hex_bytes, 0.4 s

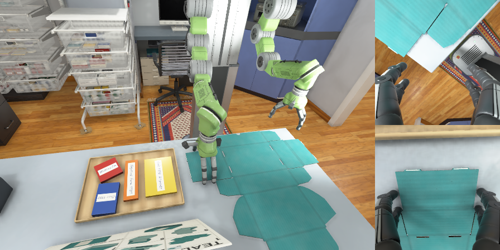R 93 612 470, 0 100 0, -20 0 98, 126, tips 19 -81 142, 18 81 142, -18 83 141, -18 -82 142. L 506 559 712, 0 100 1, -78 0 63, 117, tips 18 67 147, 18 -67 147, -18 -67 147, -18 67 147. Base. Camera 1500, 3 65 76, 100 -5 0

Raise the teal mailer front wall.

79E85E7F78008008000008008008008008008008008008008008008008917F98147FE8079C31648007E68018008208048008208048007E0804800800800
